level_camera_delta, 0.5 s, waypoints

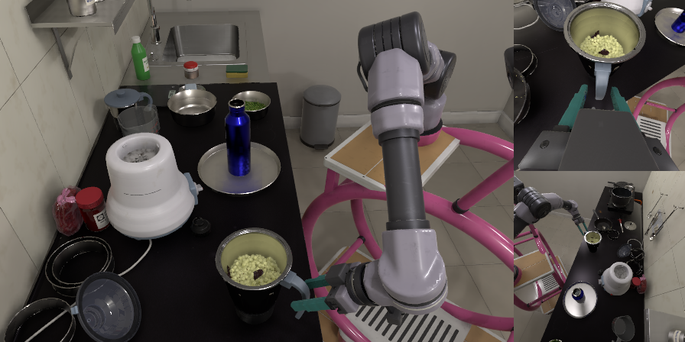R 91 684 432, -57 74 35, 52 0 85, 45. Camera 831, 0 65 76, 100 0 0

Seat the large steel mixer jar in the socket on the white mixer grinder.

R462547524500500500500
